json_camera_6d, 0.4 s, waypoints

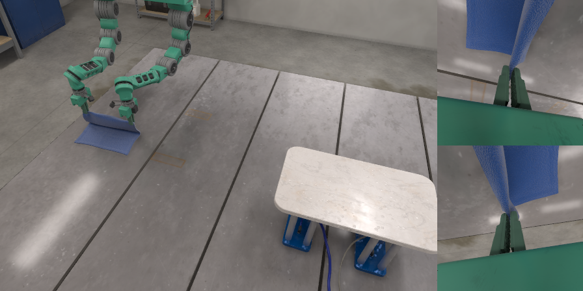R -730 -178 1813, -2 73 69, -28 66 -70, 5. L -461 -112 1747, -1 73 69, 28 -66 70, 6. Base. Camera 1224, 2 -73 -68
{"right": {"position": [-0.730, -0.178, 1.813], "rotation": [0.960, 0.203, -0.193, -0.279, 0.658, -0.700], "gripper": 0.005}, "left": {"position": [-0.461, -0.112, 1.747], "rotation": [-0.961, -0.198, 0.195, 0.278, -0.657, 0.701], "gripper": 0.006}, "base": [0.000, 0.000, 0.000]}

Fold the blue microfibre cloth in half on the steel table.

{"right": {"position": [-0.749, -0.100, 1.798], "rotation": [0.960, 0.202, -0.193, -0.279, 0.651, -0.706], "gripper": 0.004}, "left": {"position": [-0.480, -0.033, 1.733], "rotation": [-0.961, -0.198, 0.195, 0.278, -0.650, 0.707], "gripper": 0.004}, "base": [0.000, 0.000, 0.000]}
